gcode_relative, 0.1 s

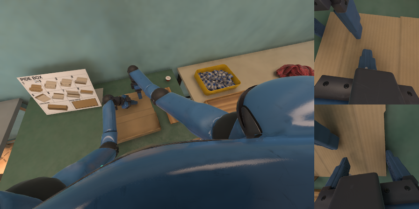R 617 -32 31, -19 0 -98, 98 0 -19, 82. L 547 18 21, 10 -70 -71, -99 0 -14, 0. Base. Camera 89 -20 769, 46 -15 -88, -31 -95 0

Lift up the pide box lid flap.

T1 G91 G1 X-1.3 Y0.3 Z3.3 A0.0 B0.9 C0.0 S79.6
